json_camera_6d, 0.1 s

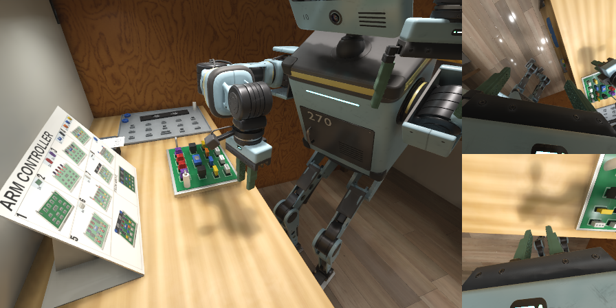R 37 66 568, 0 83 55, -58 -45 68, 28. L 306 -81 369, 0 84 54, -94 -19 29, 110. Base. Camera 1293, 0 -84 -54
{"right": {"position": [0.037, 0.066, 0.568], "rotation": [-0.816, 0.320, -0.481, -0.578, -0.452, 0.679], "gripper": 0.028}, "left": {"position": [0.306, -0.081, 0.369], "rotation": [-0.347, 0.508, -0.788, -0.938, -0.192, 0.289], "gripper": 0.110}, "base": [0.000, 0.000, 0.000]}

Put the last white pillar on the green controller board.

{"right": {"position": [0.033, 0.068, 0.569], "rotation": [-0.816, 0.324, -0.478, -0.577, -0.449, 0.682], "gripper": 0.028}, "left": {"position": [0.301, -0.080, 0.370], "rotation": [-0.347, 0.509, -0.788, -0.938, -0.187, 0.293], "gripper": 0.110}, "base": [0.002, -0.002, -0.003]}
